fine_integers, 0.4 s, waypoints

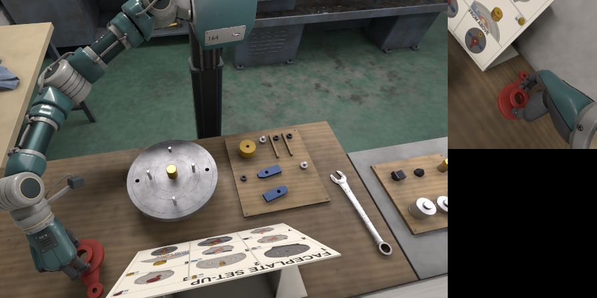R 598 -510 61, 0 0 -100, 97 25 0, 43, tips 16 16 125, 23 75 126, 6 73 125, -10 43 56, -22 42 51. Base. Camera 839 -230 734, -55 19 -82, 30 95 2
59805,-51031,6082,-19251,-24796,0,4311,1572,1603,12453,2346,7498,12558,606,7331,12549,-1014,4341,5576,-2169,4170,5100,0,0,0

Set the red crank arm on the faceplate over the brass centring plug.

57967,-48049,14701,-15368,-27422,-164,2859,1838,4909,11542,2185,5653,12129,589,5737,11991,-1027,4372,5548,-2129,4168,5104,6,-17,-1
